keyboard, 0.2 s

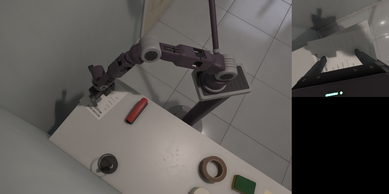R -118 1031 389, 0 100 0, 68 0 74, 109. Camera 1844, 9 93 35, 100 -9 0

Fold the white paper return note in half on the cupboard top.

> a1 r1 s1 x10
